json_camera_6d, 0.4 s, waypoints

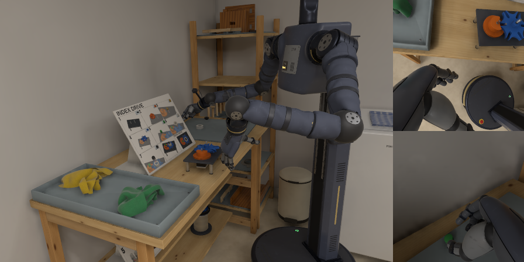R -83 -80 1826, -65 76 2, -28 -27 92, 19, tips 15 23 124, 15 71 125, 6 43 74, -10 40 66, -21 39 60. L 161 73 1010, 63 45 63, 74 -60 -32, 96, tips 15 12 123, 21 -106 124, 4 -106 125, -13 -107 122, -28 -104 102. Base. Camera 1375, -5 -95 -30
{"right": {"position": [-0.083, -0.080, 1.826], "rotation": [-0.708, -0.591, -0.387, -0.281, -0.267, 0.922], "gripper": 0.019, "thumb": [0.015, 0.023, 0.124], "index": [0.015, 0.071, 0.125], "middle": [0.006, 0.043, 0.074], "ring": [-0.010, 0.040, 0.066], "little": [-0.021, 0.039, 0.060]}, "left": {"position": [0.161, 0.073, 1.010], "rotation": [-0.237, -0.667, 0.706, 0.738, -0.597, -0.315], "gripper": 0.096, "thumb": [0.015, 0.012, 0.123], "index": [0.021, -0.106, 0.124], "middle": [0.004, -0.106, 0.125], "ring": [-0.013, -0.107, 0.122], "little": [-0.028, -0.104, 0.102]}, "base": [0.000, 0.000, 0.000]}

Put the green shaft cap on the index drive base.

{"right": {"position": [-0.104, -0.039, 1.830], "rotation": [-0.708, -0.591, -0.387, -0.280, -0.268, 0.922], "gripper": 0.019, "thumb": [0.015, 0.023, 0.124], "index": [0.015, 0.070, 0.125], "middle": [0.006, 0.044, 0.074], "ring": [-0.010, 0.040, 0.066], "little": [-0.021, 0.039, 0.060]}, "left": {"position": [0.161, 0.073, 1.010], "rotation": [-0.237, -0.667, 0.706, 0.738, -0.597, -0.316], "gripper": 0.096, "thumb": [0.015, 0.012, 0.123], "index": [0.021, -0.106, 0.124], "middle": [0.004, -0.106, 0.125], "ring": [-0.013, -0.107, 0.122], "little": [-0.028, -0.104, 0.102]}, "base": [0.000, 0.000, 0.000]}
